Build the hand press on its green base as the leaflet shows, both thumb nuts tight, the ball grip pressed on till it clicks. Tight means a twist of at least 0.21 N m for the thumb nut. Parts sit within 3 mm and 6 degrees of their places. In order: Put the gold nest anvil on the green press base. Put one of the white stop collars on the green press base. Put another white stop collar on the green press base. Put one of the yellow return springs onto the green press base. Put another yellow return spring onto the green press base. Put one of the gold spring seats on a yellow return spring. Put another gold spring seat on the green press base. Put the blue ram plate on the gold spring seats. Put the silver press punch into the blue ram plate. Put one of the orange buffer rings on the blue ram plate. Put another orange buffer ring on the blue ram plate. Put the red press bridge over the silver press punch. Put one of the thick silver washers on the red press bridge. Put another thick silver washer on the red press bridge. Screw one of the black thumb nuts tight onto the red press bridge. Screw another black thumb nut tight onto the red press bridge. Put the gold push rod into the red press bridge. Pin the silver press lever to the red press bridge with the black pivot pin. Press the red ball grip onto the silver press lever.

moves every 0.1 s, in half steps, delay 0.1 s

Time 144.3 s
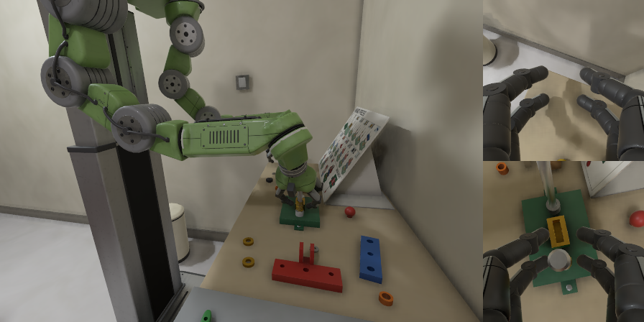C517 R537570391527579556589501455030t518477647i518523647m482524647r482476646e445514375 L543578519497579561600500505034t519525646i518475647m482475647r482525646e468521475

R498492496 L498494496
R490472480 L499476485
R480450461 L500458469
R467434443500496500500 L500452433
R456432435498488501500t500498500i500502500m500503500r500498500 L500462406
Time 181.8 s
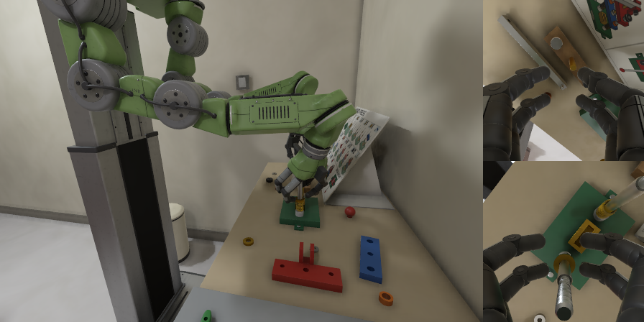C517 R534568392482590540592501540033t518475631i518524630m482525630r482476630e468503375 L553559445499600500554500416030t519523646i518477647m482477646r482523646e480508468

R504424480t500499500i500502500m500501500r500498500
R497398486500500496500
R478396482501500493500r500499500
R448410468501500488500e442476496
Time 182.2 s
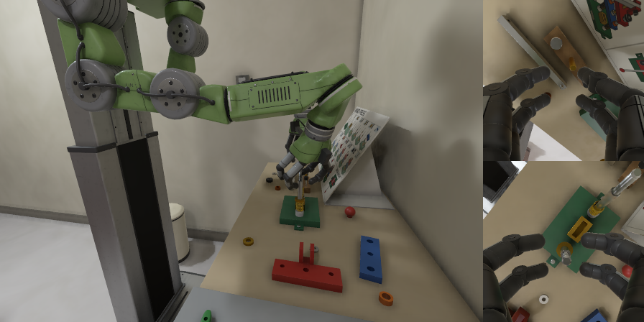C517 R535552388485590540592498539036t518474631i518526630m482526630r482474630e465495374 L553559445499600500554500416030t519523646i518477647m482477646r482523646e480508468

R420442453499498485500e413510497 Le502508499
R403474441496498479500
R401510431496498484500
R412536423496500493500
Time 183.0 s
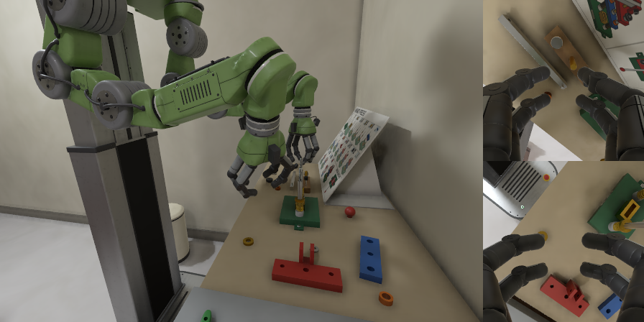C517 R507553368495592539591489540036t518474631i518526630m482526630r482474630e439503375 L553559445500600500554500416030t519523646i518477647m482477646r482523646e480509467

R451596518502500517500
R467580514501500511500
R486554507
R495526503
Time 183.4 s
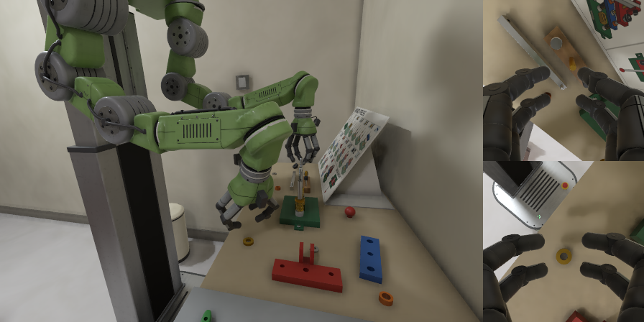C517 R497573371482590540592500540036t518474631i518526630m482526630r482474630e437510376 L553559445500600500554500416030t519523646i518477647m482477646r482523646e480509467

hold
hold
hold
hold
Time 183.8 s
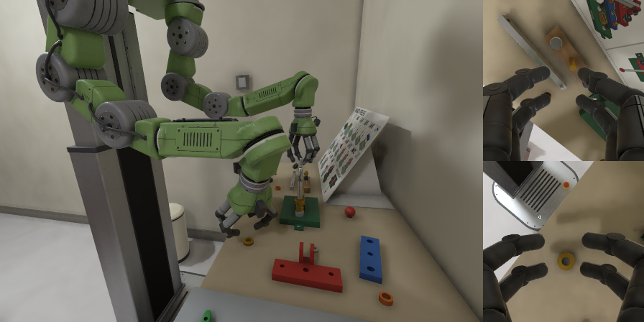C517 R497577371482590540592501540036t518474631i518526630m482526630r482474630e437512376 L553559445499600500554500416030t519523646i518477647m482477646r482523646e480509467

R502518499
R504536500
R503536501
R500522500t500504500i500497500m500497500r500503500
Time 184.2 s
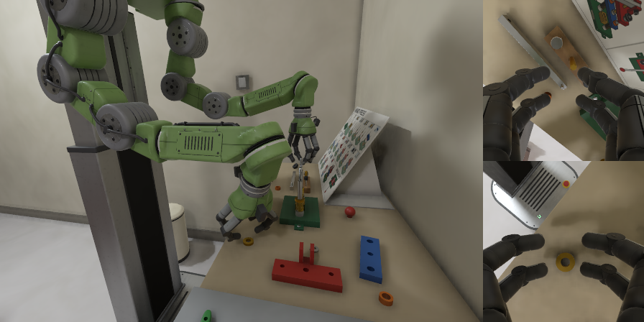C517 R497581371482590540592501540036t518474631i518526630m482526630r482474630e438513375 L553559445500600500554500416030t519523646i518477647m482477646r482523646e480509467

R500510500t500509500i500492500m500492500r500508500
R500504500t500512500i500488500m500488500r500512500
R498502501t500509500i500488500m500489500r500511500
Rt500506500i500495500m500495500r500505500
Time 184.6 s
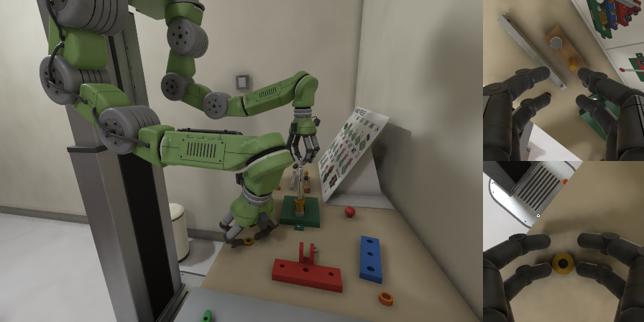C517 R498584371482590540592501540021t518482631i518520631m482519631r482481631e438515375 L553559445500600500554500416030t519523646i518477647m482477646r482523646e480509467

Rt500498500i500496500m500500499r500500499
Rt500499500r500500499
Rt500497499i500499499m500497498r500503498
Rt500501499i500496498m500493498r500506498
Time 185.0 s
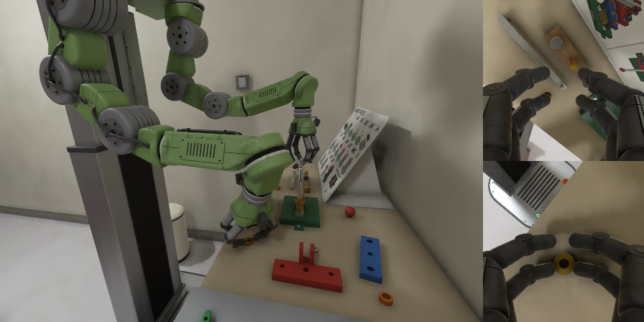C517 R498584371482590540592501540012t518485631i518513631m482518631r482482631e438515375 L553559445500600500554500416030t519523646i518477647m482477646r482523646e480509467

Rt500503497i500494496m500490496r500510496
Rt500505497i500492496m500488495r500512495
R498500501m500488494
Ri500497499
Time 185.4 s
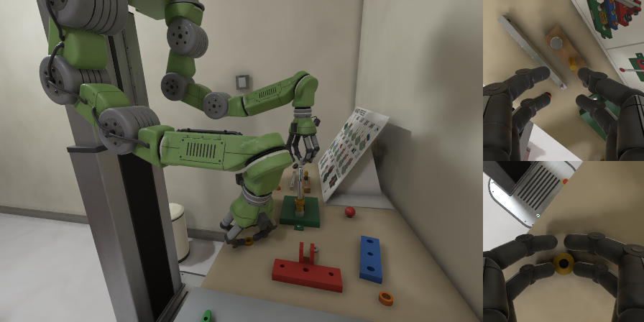C517 R498584371482590540592501540003t518488628i518507627m482518631r482482631e438515375 L553559445500600500554500416030t519523646i518477647m482477646r482523646e480509467

hold
hold
R498478501
R501454502
R510426497
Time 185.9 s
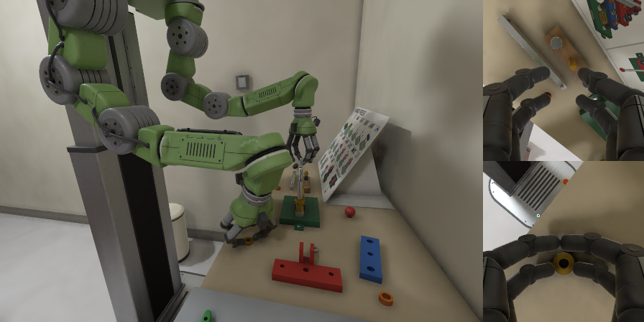C517 R498583371482590540592501540000t518490627i518505626m482518631r482482631e438514375 L553559445499600500554500416030t519523646i518477647m482477646r482523646e480509467

R517412498499500498500
R525400505500500496500t500502500i500498500m500491497r500509497
R530398523500500496500t500498503i500507504m500504504r500496504e513458500
R531416558500498496500e512478505
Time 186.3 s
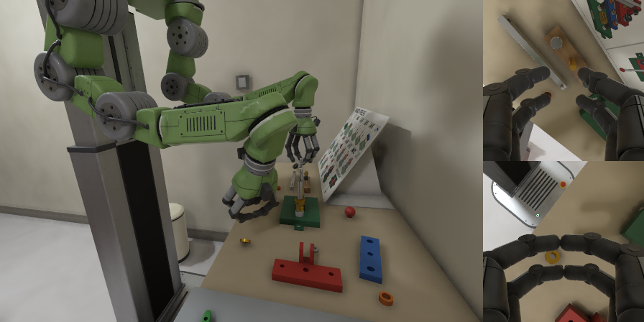C517 R501566371484590539592499539000t518490627i518505626m482507626r482493626e439506375 L553559445499600500554500416030t519523646i518477647m482477646r482523646e480509467

R534438586501498497500e514490511
R537454600503500501500e523486511
R546456600e538476510 Le500500500
R561460590504500504500e561472510 Le500504500
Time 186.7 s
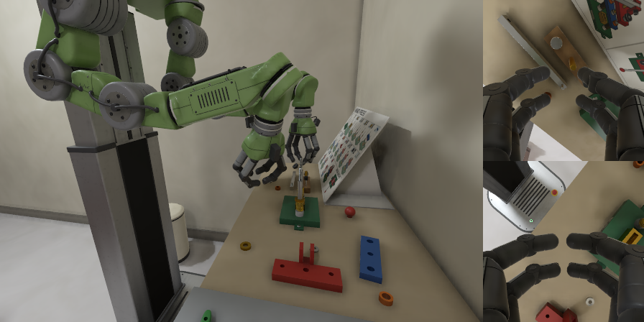C517 R510551389485591539592498540007t518488630i518511630m482511630r482488631e444500378 L553559445499600500554500416030t519523646i518477647m482477646r482523646e480508467

R574464579503500505500
R588468568
R594474562
R594474558500502500500
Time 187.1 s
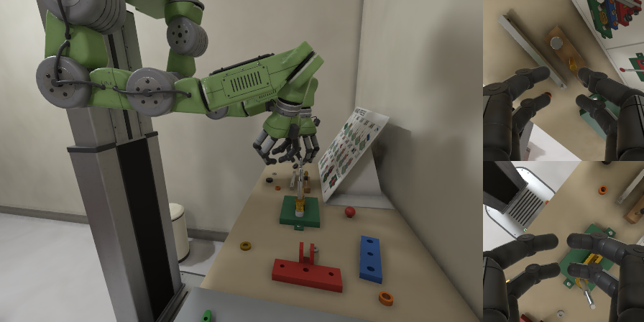C517 R523545403482590540592501540008t518488630i518511630m482512630r482488631e457496379 L553559445500600500554500416030t519523646i518477647m482477646r482523646e480509467

R583476554
R554496536
R524520517501500497500
R504522503
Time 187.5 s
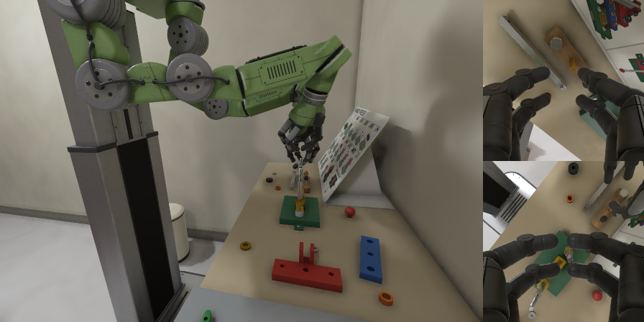C517 R540541413481590540592502540008t518488630i518511630m482512630r482488631e474491383 L553559445500600500554500416030t519523646i518477647m482477646r482523646e480509467

R499508498
hold
hold
R475492486t500498500i500503500m500503500r500497500
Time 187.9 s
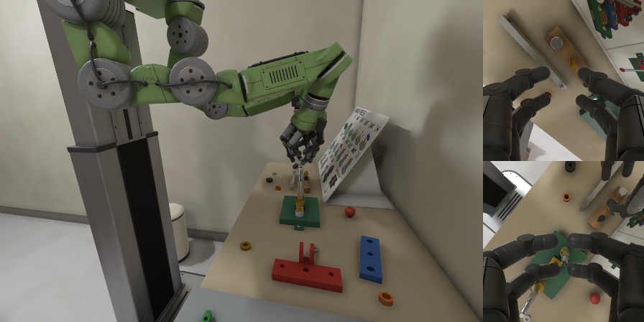C517 R540544413482590540592501540008t518488630i518511630m482512630r482488631e474493383 L553559445500600500554500416030t519523646i518477647m482477646r482523646e480509467

R449486470t500492500i500509500m500509500r500491500
R425496453t500487501i500514500m500514500r500486500e430520481
R411514444502500499500t500489501e419530480
R405526436501500497500
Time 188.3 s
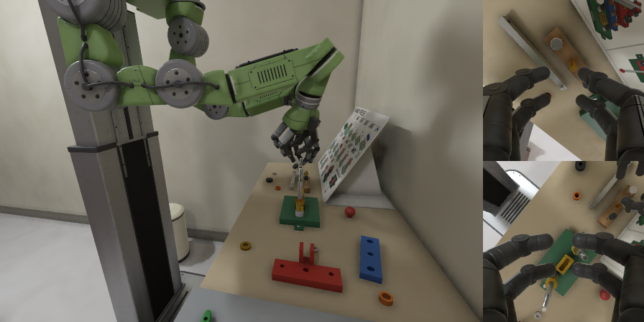C517 R532543408483590540592500540023t518480630i518519630m482519630r482481631e465494381 L553559446499600499554500416030t519523646i518477647m482477646r482523646e480509467

R407526430501500497500t500498500e410526485
R418528422501498497500e422526488
R433528415498498496500e438522489 Le500496500
R447530404e459514489
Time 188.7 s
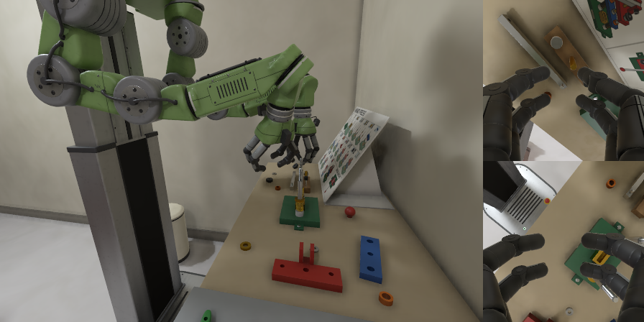C517 R514548394486590541592497539036t518474631i518526630m482526630r482474631e446501378 L553559445499600499554500416030t519523646i518477647m482477646r482523646e480510467

R457534396497500499500
R460542395
R459552404497498504500
R454574440497498508500e492522493
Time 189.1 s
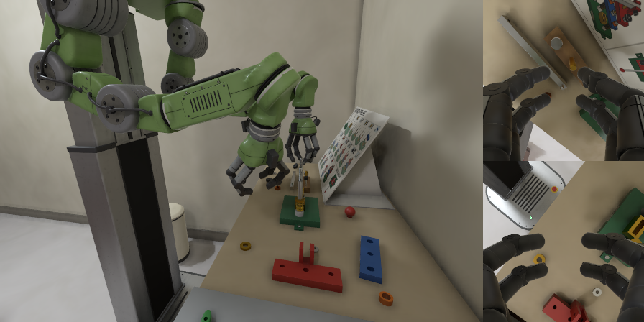C517 R505555373488591540592495539036t518474631i518526630m482526630r482474631e440504375 L553559445500600500554500416030t519523646i518477647m482477646r482523646e480509467

R455590478498500510500
R463586503500500509500
R477564507
R487536506
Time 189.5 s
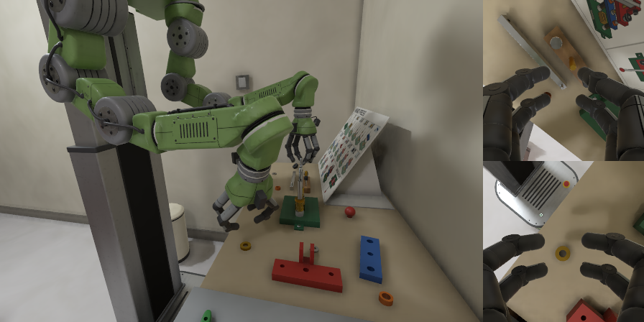C517 R496571366482590541592500539036t518474631i518526630m482526630r482474631e438510375 L553559445500600500554500416030t519523646i518477647m482477646r482523646e480509467

hold
hold
hold
R503522501
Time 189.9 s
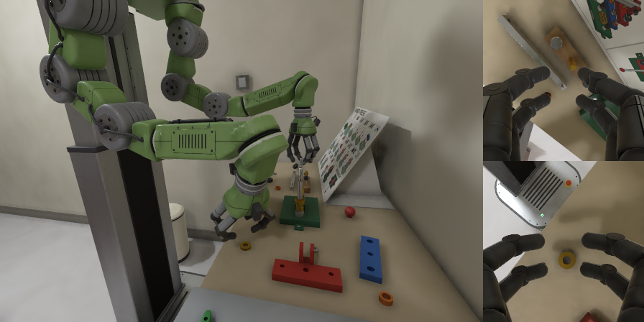C517 R495576367482590540592501540036t518474631i518526630m482526630r482474631e437513375 L553559445500600500554500416030t519523646i518477647m482477646r482523646e480509467

R505542502
R504542503
R501528502t500505500i500497500m500498500r500503500
R498514501t500510500i500492500m500492500r500509500
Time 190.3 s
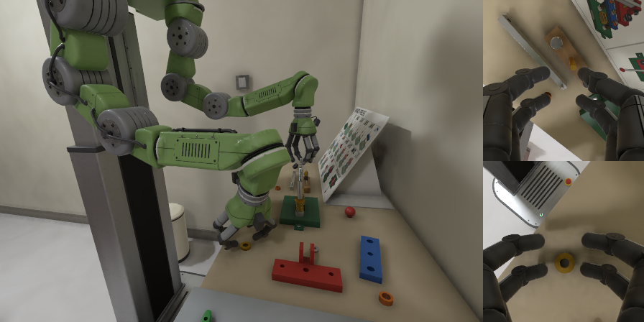C517 R496582367481590540592501540036t518474631i518526630m482526630r482474631e438516375 L553559445500600500554500416030t519523646i518477647m482477646r482523646e480509467

R496508502t500513500i500488501m500488501r500512500
Ri500489500m500488500r500511499
Rt500497499i500498499m500498499r500502499
Rt500496498i500499497m500497497r500504497
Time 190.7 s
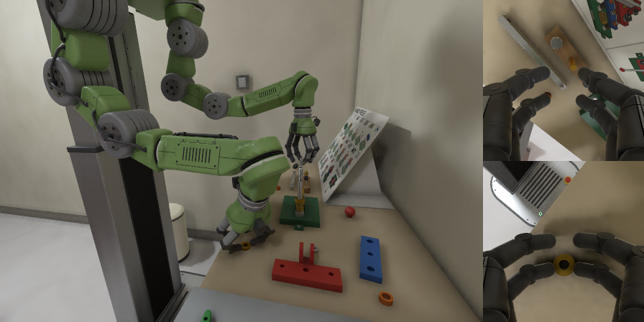C517 R496584367482590540592501540013t518487631i518516631m482518631r482482631e438517375 L553559445500600500554500416030t519523646i518477647m482477646r482523646e480509467

Rt500497498i500499497r500505496
Rt500500499i500500499m500497498r500503498
Ri500499500m500496498r500504498
hold
hold
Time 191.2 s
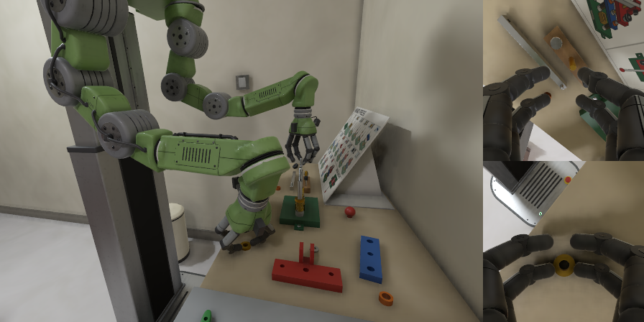C517 R496585367482590540592501540015t518483629i518514628m482518630r482482630e438517375 L553559445500600500554500416030t519523646i518477647m482477646r482523646e480509467

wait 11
R498494501
R498488501
R500474500
R504458498
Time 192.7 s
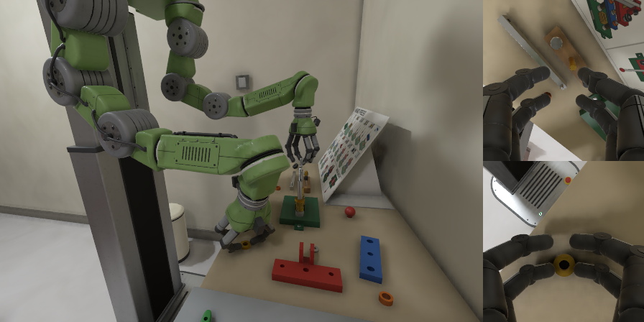C517 R496584367482590540592501539015t518483629i518514628m482518630r482482630e438516375 L553559445500600500554500416030t519523646i518477647m482477646r482523646e480509467

R513432494499500498500
R523412493
R530406512500500496500
R532412537499500494500r500504498
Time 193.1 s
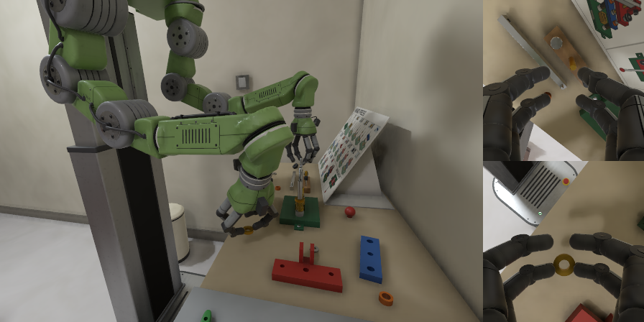C517 R498571366483590540592500539015t518483629i518514628m482518630r482482630e439510374 L553559445499600500554500416030t519523646i518477647m482477646r482523646e480509467

R531428570500498496500
R531446592e511486512 Le500498500
R539456604503500501500e521494512
R549460601504502503500e538488510
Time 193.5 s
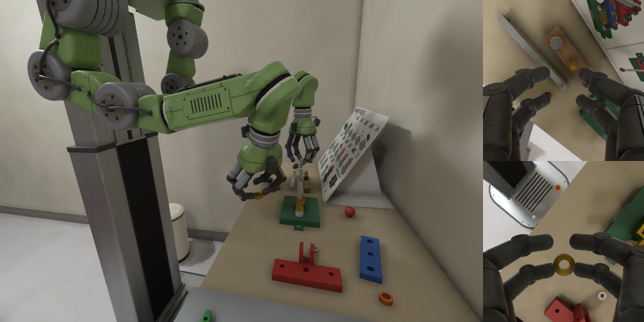C517 R505556378485591539592498540015t518483629i518514628m482518630r482482630e440503376 L553559445500600500554500416030t519523646i518477647m482477646r482523646e480509467

R561462590504500504500e558478509
R571466579503500505500e574478510
R582470573
R588472568
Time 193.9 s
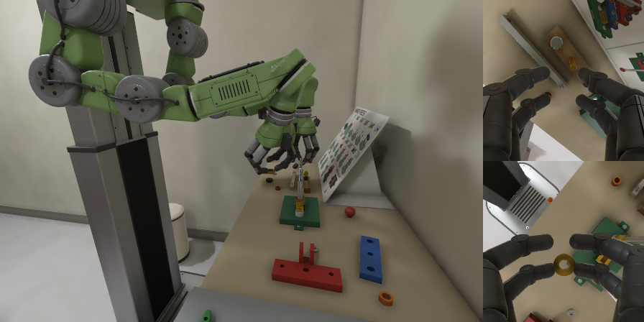C517 R517548397482590540592500540015t518483629i518514628m482518630r482482630e451499378 L553559445499600500554500416030t519523646i518477647m482477646r482523646e480508467

R589474561
R583474554
R563490540
R539506523502502499500
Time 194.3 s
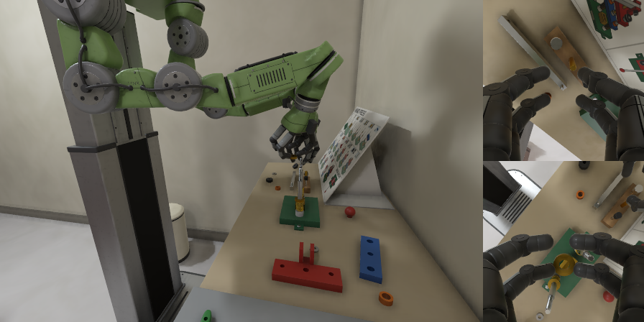C517 R537543412481590540592501540015t518483629i518514628m482518630r482482630e472493383 L553559445500600500554500416030t519523646i518477647m482477646r482523646e480508467

R516512510
hold
hold
R496500497499500498500
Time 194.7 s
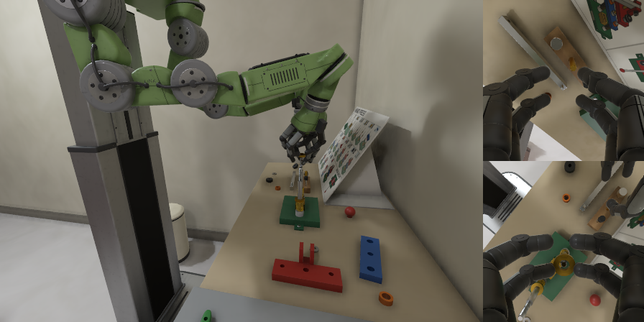C517 R541545414481589541592501540015t518483629i518514628m482518630r482482630e475494383 L553559445500600500554500416030t519523646i518477647m482477646r482523646e480508468

hold
hold
hold
hold
hold
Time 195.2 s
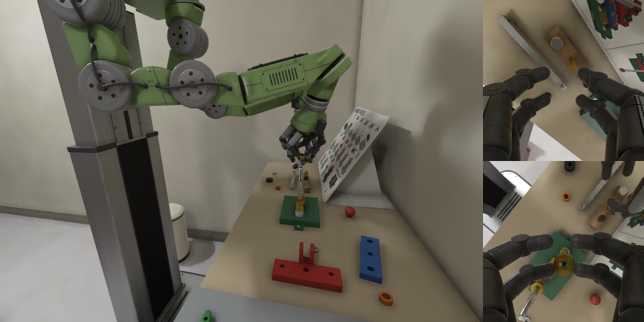C517 R540545413482590540592501540015t518483629i518514628m482518630r482482630e474494383 L553559445499600500554500416030t519523646i518477647m482477646r482523646e480508468

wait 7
R499504498
R499514498
R499528498
R497538499
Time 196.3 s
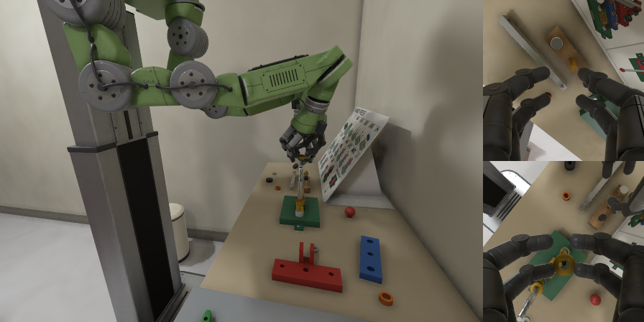C517 R541546413482590540592501540015t518483629i518514628m482518630r482482630e474494383 L553559445500600500554500416030t519523646i518477647m482477646r482523646e480508468

R497538499
R497532499
R499522498
R499514498
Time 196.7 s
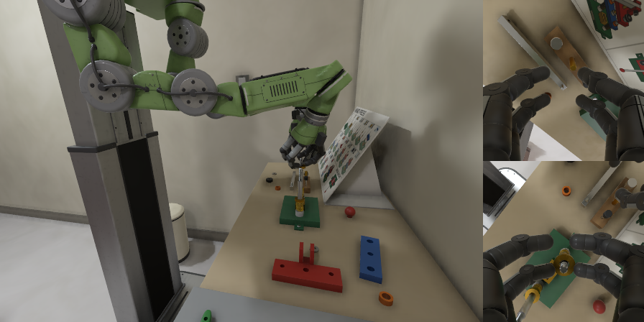C517 R541554413481590540592501540015t518483629i518514628m482518630r482482630e474498383 L553559445499600500554500416030t519523646i518477647m482477646r482523646e480508468

hold
R498500501
hold
hold
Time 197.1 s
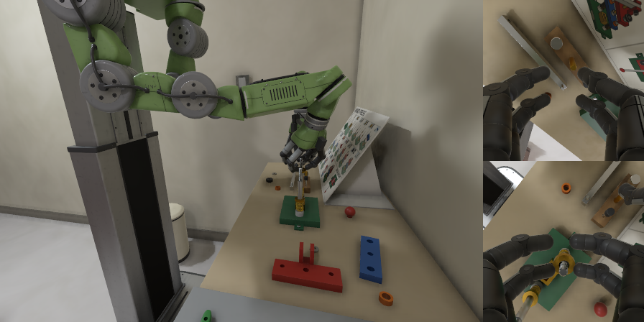C517 R541556413482590540592501540015t518483629i518514628m482518630r482482630e474499383 L553559445499600500554500416030t519523646i518477647m482477646r482523646e480508468

hold
hold
R498500501
R499506503
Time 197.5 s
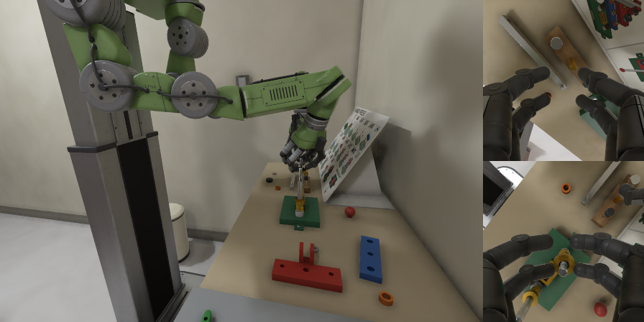C517 R541556413482590540592501540015t518483629i518514628m482518630r482482630e474499383 L553559445499600500554500416030t519523646i518477647m482477646r482523646e480508468

R499516503
R498528501
R498546501
R496558500
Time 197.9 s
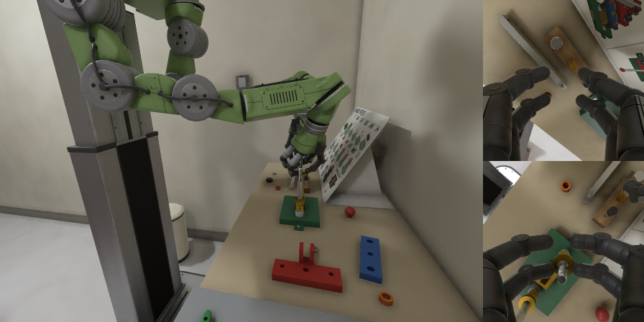C517 R541562413482590540592501540015t518483629i518514628m482518629r482482630e475502383 L553559445500600500554500416030t519523646i518477647m482477646r482523646e480508468

R496548500
R497528499
R497510499
R497502499
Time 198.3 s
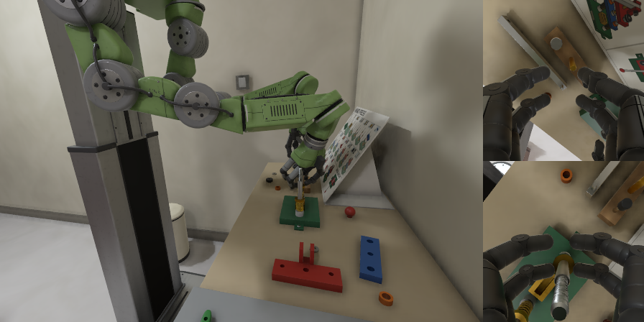C517 R541569413481590540592501540015t518483629i518514628m482518629r482482630e475504383 L553559445499600500554500416030t519523646i518477647m482477646r482523646e480508468

hold
hold
hold
hold
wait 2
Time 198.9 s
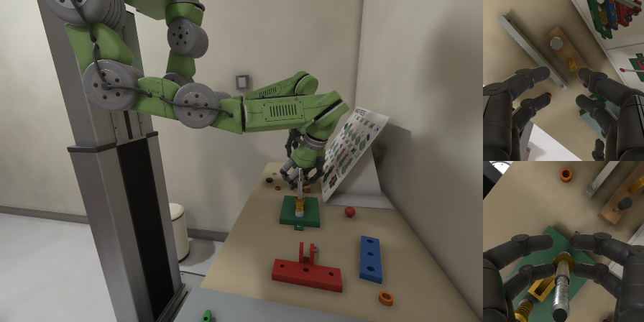C517 R541569413482590540592501540015t518483629i518514628m482518629r482482630e475505383 L553559445499600500554500416030t519523646i518477647m482477646r482523646e480508467

hold
Rt500498501i500503501m500500499r500501499
Rt500494501i500508502m500504501r500496500
Rt500493501i500510502m500506501r500494500
Rm500506502r500494501
Rm500504501
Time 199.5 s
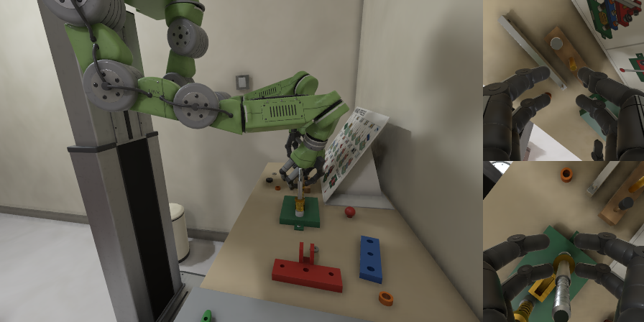C517 R541569413482590540592501540028t518477630i518521630m482522630r482478630e475505383 L553559445499600500554500416030t519523646i518477647m482477646r482523646e480508468

hold
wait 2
R500496500
R500488496
R504464487
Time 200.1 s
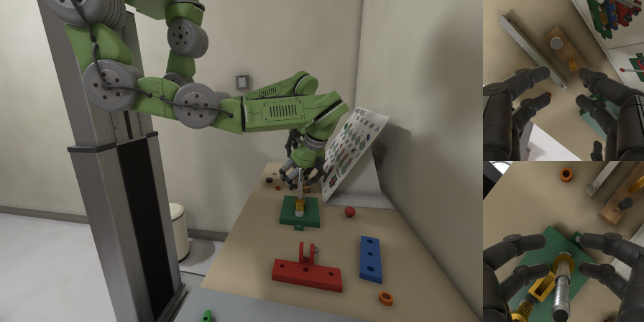C517 R541569413482590540592501540032t518476630i518524630m482524631r482476631e475505383 L553559445499600500554500416030t519523646i518477647m482477646r482523646e480508468

R505434479500502500500t500497500i500504500m500503500r500496500
R506402481497506499500t500494500i500507500m500506500r500494500
R505390479495512498500i500506500r500494500
R511398459489522496500
